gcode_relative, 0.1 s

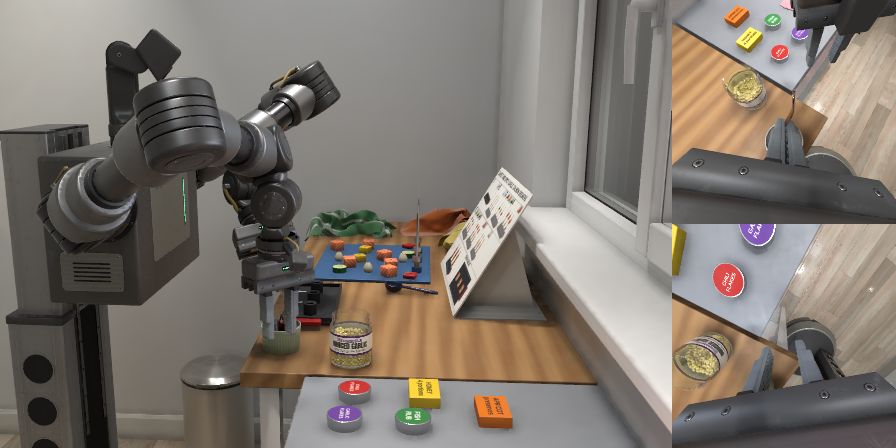R 400 -268 103, 0 0 -100, -71 -71 0, 32. L 374 -118 131, 39 -48 -78, -89 -43 -19, 2. Base. Camera 613 -1344 511, -11 97 -21, 99 11 0

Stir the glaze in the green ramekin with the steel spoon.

T2 G91 G1 X0.0 Y0.0 Z0.0 A0.0 B0.0 C0.0 S0.0
